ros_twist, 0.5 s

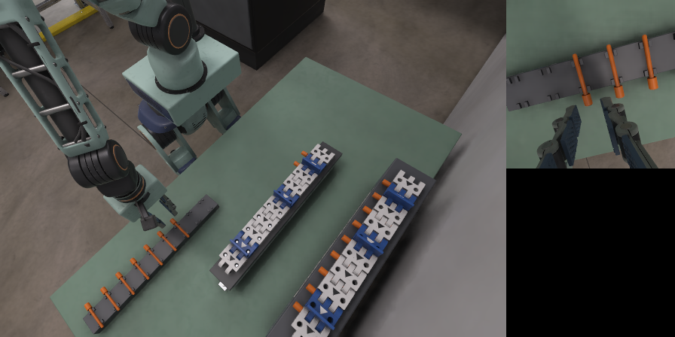R 253 -301 71, 0 0 -100, 1 -100 0, 29. Base. Camera 598 -273 708, -36 30 -88, 74 66 -8

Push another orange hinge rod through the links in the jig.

twist: {linear: {x: 0.001, y: 0.003, z: -0.014}, angular: {x: 0.00, y: 0.00, z: 0.00}}
gripper: {position: 0.029}
cmd_vel: {linear: {x: 0.000, y: 0.000}, angular: {z: 0.000}}
